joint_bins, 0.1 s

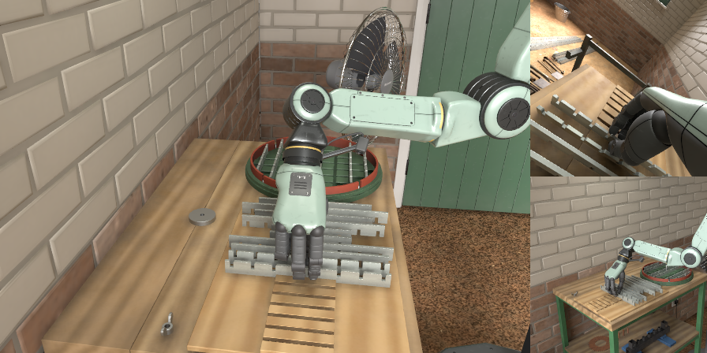R joints 2 18 81 35 -87 -72, 604 102 30, 0 0 -100, 32 95 0, 7, tips 19 43 148, 31 69 150, 8 69 150, -14 48 80. Torso joints 768. Base. Camera 776 733 514, -14 -88 -44, -99 16 -1

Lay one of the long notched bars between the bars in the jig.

128 128 128 128 128 128 0 129 133 126 127 125 127 128 126 127 128 128 126 128 128 128 128
